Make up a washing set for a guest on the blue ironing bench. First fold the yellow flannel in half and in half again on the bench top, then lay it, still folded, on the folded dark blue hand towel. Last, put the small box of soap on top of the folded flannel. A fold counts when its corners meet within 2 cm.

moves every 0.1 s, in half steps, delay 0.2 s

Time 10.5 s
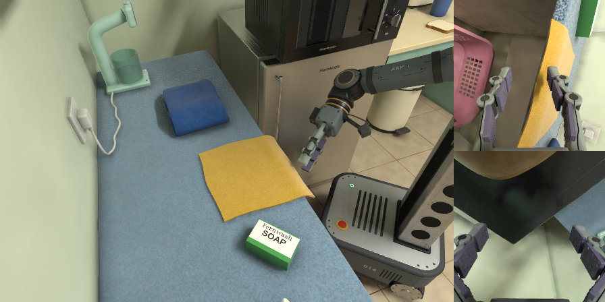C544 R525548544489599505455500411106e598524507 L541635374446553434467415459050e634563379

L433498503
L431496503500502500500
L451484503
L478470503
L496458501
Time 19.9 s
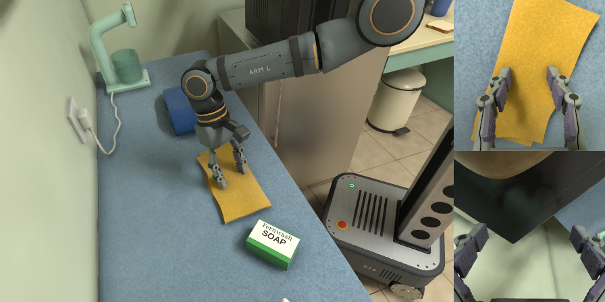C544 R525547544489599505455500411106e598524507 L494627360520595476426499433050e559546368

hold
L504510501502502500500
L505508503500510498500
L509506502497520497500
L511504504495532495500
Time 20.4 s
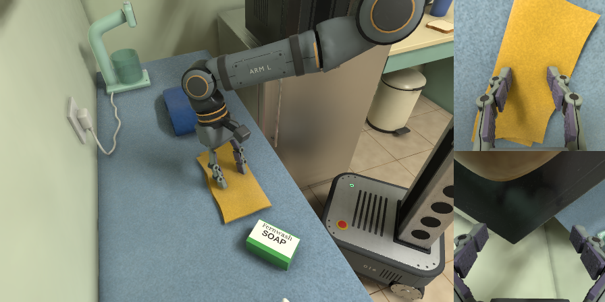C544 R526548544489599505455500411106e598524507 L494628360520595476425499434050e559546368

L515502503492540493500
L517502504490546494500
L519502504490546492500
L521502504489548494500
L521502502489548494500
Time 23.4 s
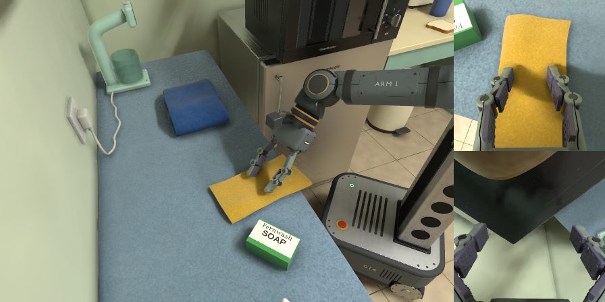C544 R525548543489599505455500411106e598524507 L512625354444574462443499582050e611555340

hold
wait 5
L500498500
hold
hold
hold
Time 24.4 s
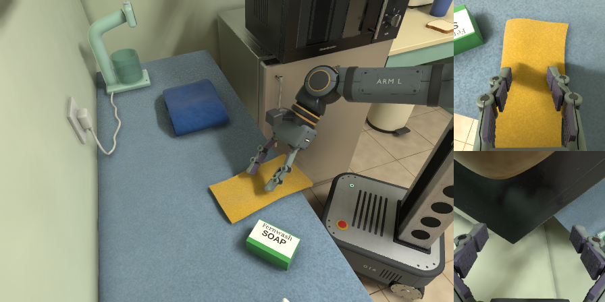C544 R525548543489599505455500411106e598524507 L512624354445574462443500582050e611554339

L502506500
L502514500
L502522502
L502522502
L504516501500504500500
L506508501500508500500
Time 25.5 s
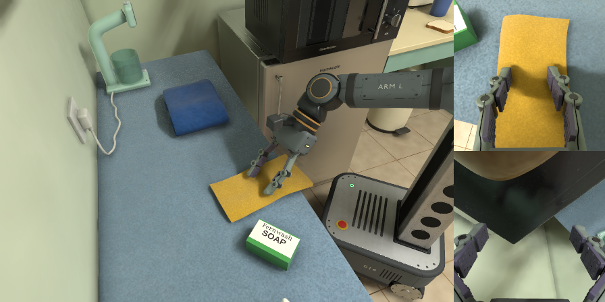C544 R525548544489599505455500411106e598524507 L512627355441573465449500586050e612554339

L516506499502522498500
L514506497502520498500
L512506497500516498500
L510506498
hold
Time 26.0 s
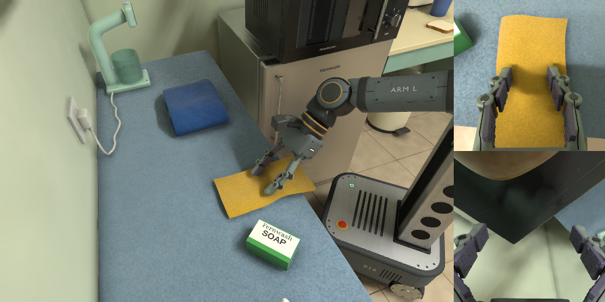C544 R525548544489599505455500411106e598524507 L514627355437573474462500592050e614550333

hold
hold
L508486498502498498500
L508468498504496499500
L512458499508486507500
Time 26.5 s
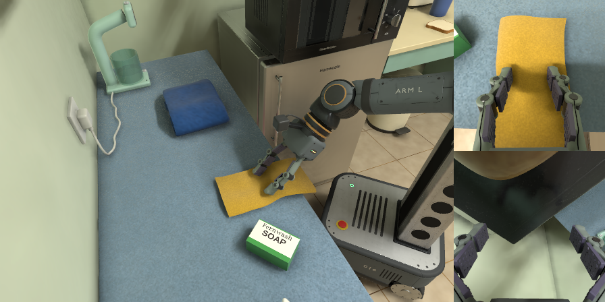C544 R525548544489599505455500411106e598524507 L514627355436573476465500594050e614549332

L513458503513478513500
L520468508517468521500
L525476513520464524500
L530486516522462524500
L533492519522462524500
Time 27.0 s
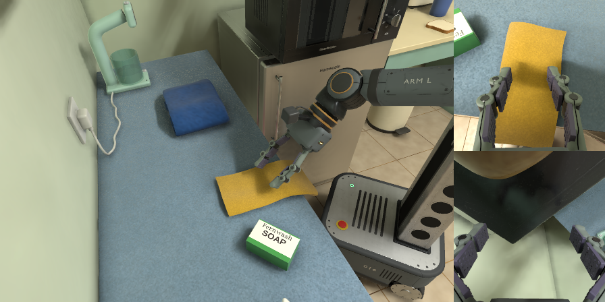C544 R525547543490599505455500411106e598524507 L517621356434570473452488587050e617547330

L535496519522462524500
L537496520522462526500
L538496522522462526500
L538498522522462526500
L540498522520462524500
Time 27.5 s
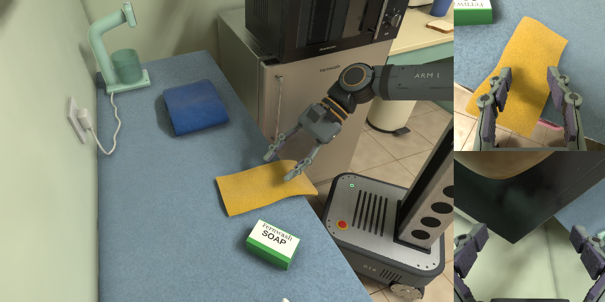C544 R525548543490599505455500411106e598524507 L523620359431564465435466568050e627552339

L539498520520462524500
L539498520522462524500
L537498520522462526500
L537498520522462526500
L537498520522462526500
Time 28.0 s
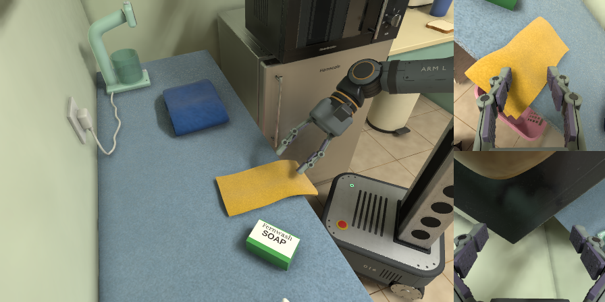C544 R525548544490599505455500411106e598524507 L531620363431558456427447543050e636556351

L538498522522462526500
L537500520522462524500
L534502517522462524500
L530506516522464524500
L525510513520462526500
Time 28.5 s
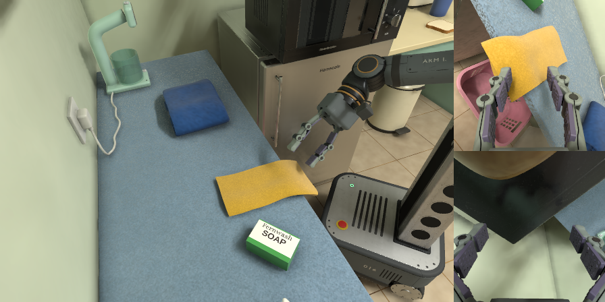C544 R525548544489599505455500411106e598524507 L538620367434554447430430515050e642557364

L523516513520462526500
L519522510522462524500
L514530509522462524500
L510534506522462524500
L507540503522462524500
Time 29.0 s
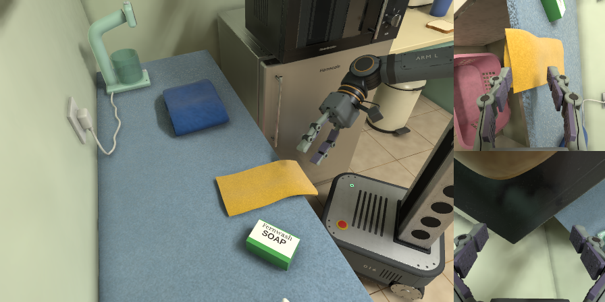C544 R525548544489599505455500411106e598524507 L542623370440552439443419487050e642559373

L502540502522462524500
L502540502522464524500
L502534502519468520500
L502528502516474517500
hold
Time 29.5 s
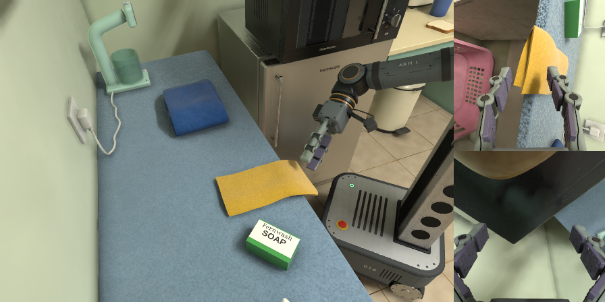C544 R525548544489599505455500411106e598524507 L542631371448552432463415463050e636562377

L502508500
hold
hold
hold
L502500500500500500540
hold
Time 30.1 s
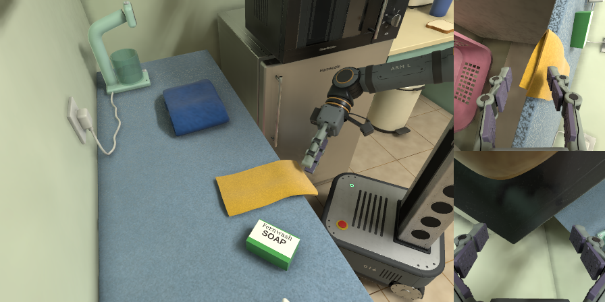C544 R525548544489599505455500411106e598524507 L542633371451553431469415457050e633563378

hold
hold
hold
hold
hold
hold
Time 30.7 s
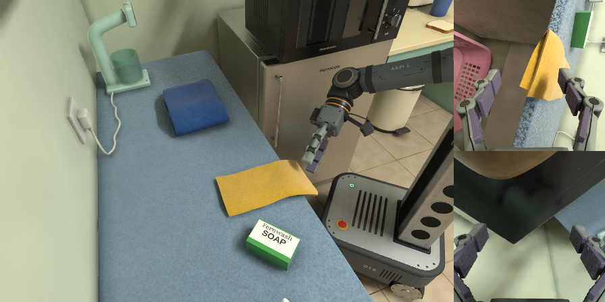C544 R525548544489599505455500411106e598524507 L542634371451553431469415457090e633563378

L500500498
L492504490
L482510482
L472514473
L465514471
L457510471
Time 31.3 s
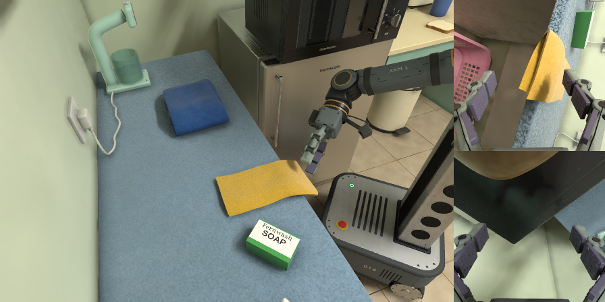C544 R525548544489599505455500411106e598524507 L540635369451552431469415457090e631564376

L451504472
L447500475
L453496480
L471486488
L491476496
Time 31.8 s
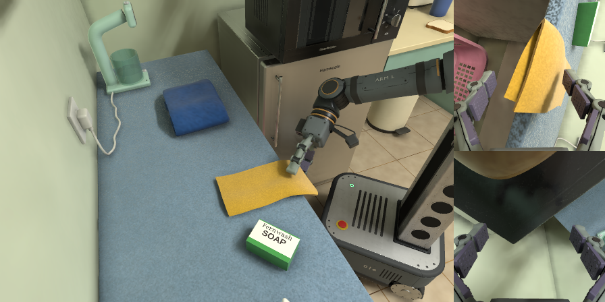C544 R525548544489599505455500411106e598524507 L531637364451552431469415457090e622565372

L507468505
L516466509
L517464511
L517464511
L512464510
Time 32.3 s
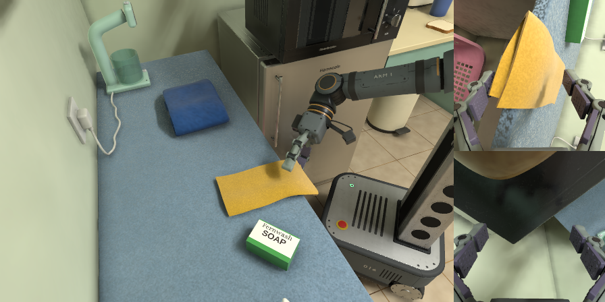C544 R525548544489599505455500411106e598524507 L531631364451553431469415457090e624565371

L510468506
L505476505
L504486501
hold
hold
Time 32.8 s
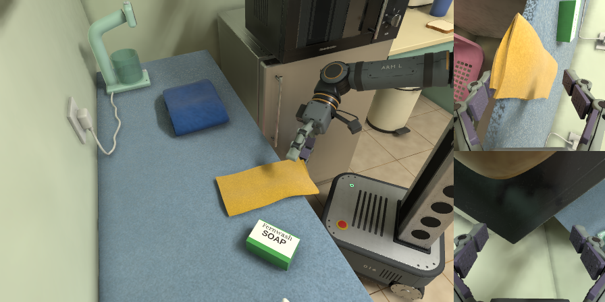C544 R525548544489599505455500411106e598524507 L532626366451553431469415457090e627564371

hold
L502498500500500500460
L502498500500500500460
L502498500500500500460
L502498500500500500460
L502500500500500502460
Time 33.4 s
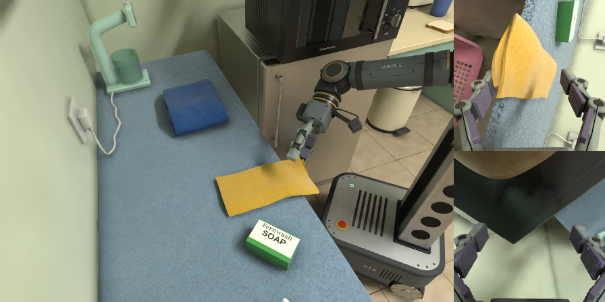C544 R525548544489599505455500411106e598524507 L532626365451553431469415457073e628564371

L502500500500500502460
L502500500500500500460
L502498500500500500469
hold
hold
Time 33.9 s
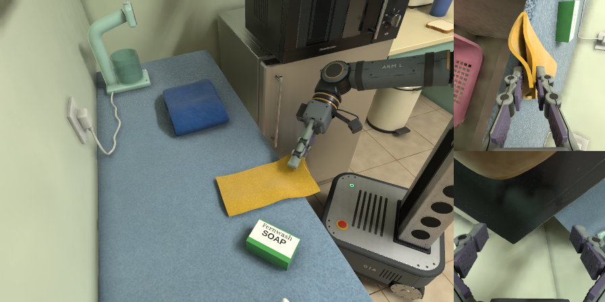C544 R525548544489599505455500411106e598524507 L532626365451553431470415457006e628564371

hold
hold
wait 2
L500496500502498489500
L500494500504498481500
L498490500505496468500
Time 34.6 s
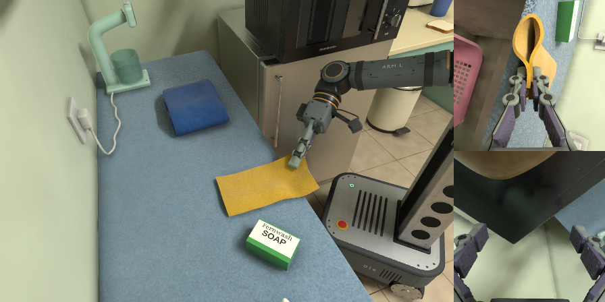C544 R525548544489599505455500411106e598524507 L532626365451553431469415457005e627564371

L498488502505496460500
L494486501506494452500
L492486502507496449500
L488484501505500448500
L485482499503506448500
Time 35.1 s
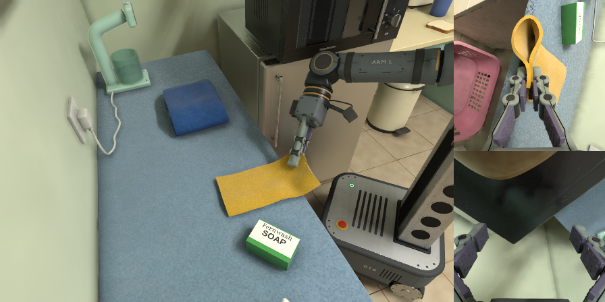C544 R525548544489599505455500411106e598524507 L531624366469565431450427454005e620565370

L483482498499512451500
L481482496497516451500
L479482496497516451500
L476482495496518452500
L476480495497518451500
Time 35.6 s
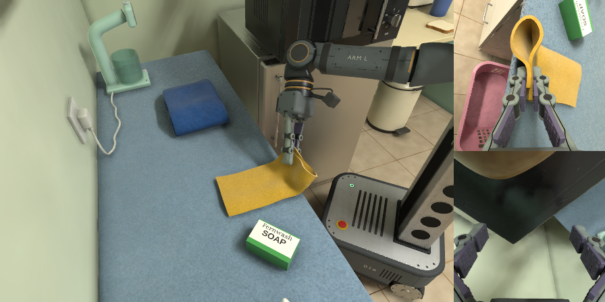C544 R525548544489599505455500411106e598524507 L528621365487572432425448458005e607566368

L474480493497518451500
L470478492502516452500
L466478493506514452500
L461476492508512453500
L457474491512510452500
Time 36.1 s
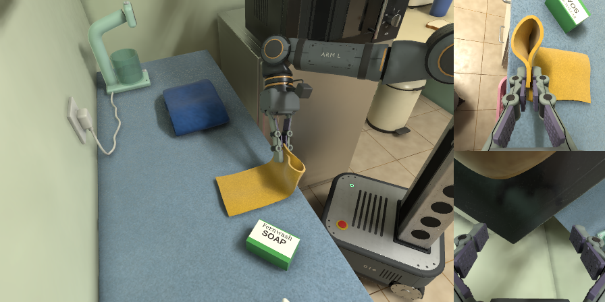C544 R525548544489599505455500411106e598524507 L522617364504573432408475468005e594564370

L444472488513508456500
L430476487512506462500
L412496481514504479500
L401520479516502497500
L413542478517500513500
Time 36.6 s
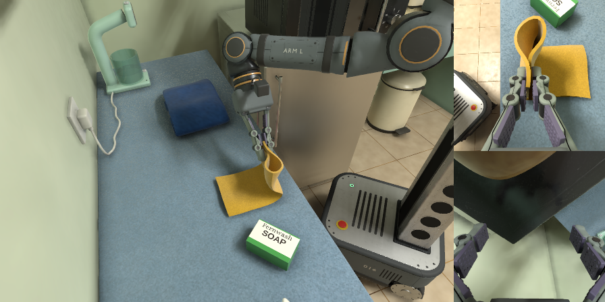C544 R525548543489599505455500411106e598524507 L510614362521574437404504473005e574557373

L435552482518500518500
L462540488
L484522493508502510500
hold
hold
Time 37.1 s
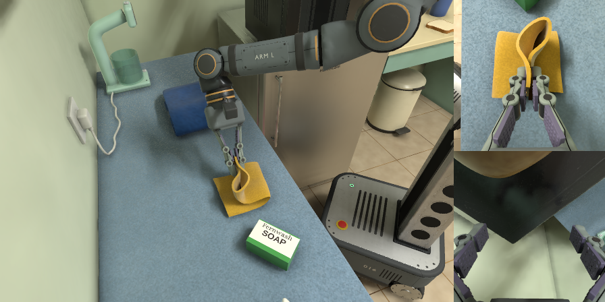C544 R525548543489599505455500411106e598525507 L497622359517581444404501472005e564551375

hold
hold
L498500500500496500500
L496502499500492500500
L493502497500488502500
L495502497500488502500
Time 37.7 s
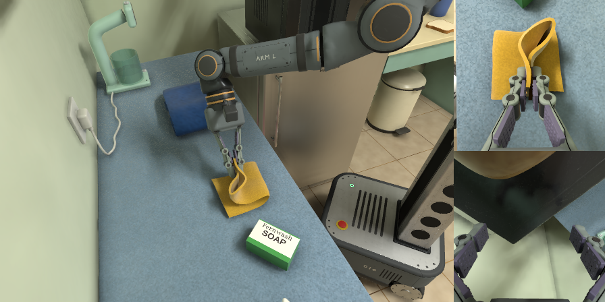C544 R525548543489599505455500411106e598524507 L496622359516582445404500472005e563550375

hold
L500498498
hold
L502498500
hold
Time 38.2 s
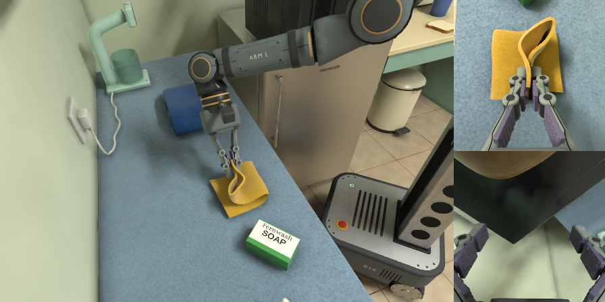C544 R525548544489599505455500411106e598524507 L495623358519582446406499467005e560548376

hold
L502500500502500500523
hold
hold
L504498499
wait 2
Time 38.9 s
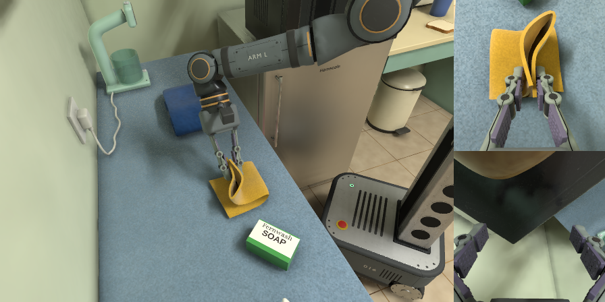C544 R525548543489599505455500411106e598524507 L495623358519582446406500467026e560548376

hold
hold
L502496500
L489490494
L477480491500498502500
L477460491505492505500
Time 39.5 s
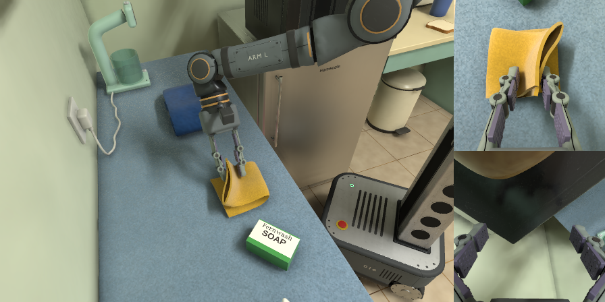C544 R525548543489599505455500411106e598524507 L495623358519582446406500467028e560547376

L490446492512486508500
L505446487519478512500
L520458481525472513500
L529474473528468514500
L533486472530468514500
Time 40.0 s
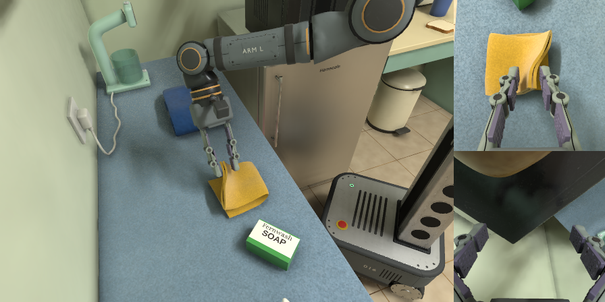C544 R525548544490599505455500411106e598524507 L492615356519587455410498457028e560547369

L529494473525472513500
L524496480521476510500
L518498488514484507500
hold
hold
